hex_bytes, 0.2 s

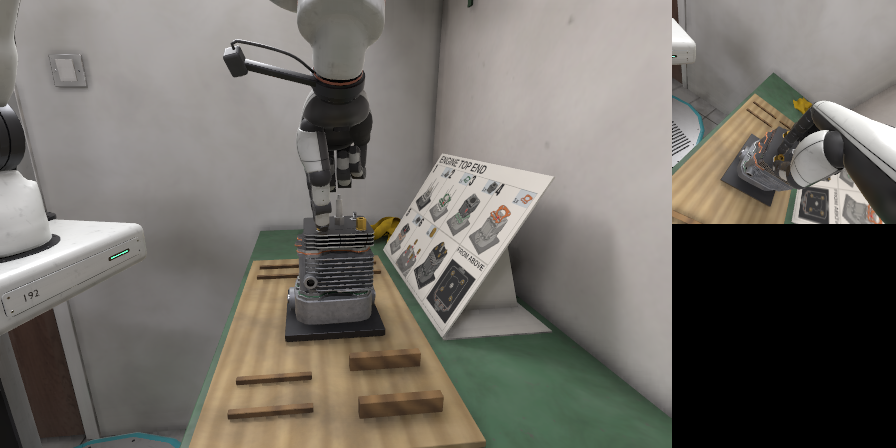R -25 138 532, 1 100 0, -10 0 99, 3, tips 21 49 176, 23 84 178, 9 64 88, -14 60 80, -31 59 72. Base. Camera 1144, 0 28 96, 100 1 0

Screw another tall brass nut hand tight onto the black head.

8087FF8057F1810356F678007F38017FC81C7F9800800800800800800800800800800800800
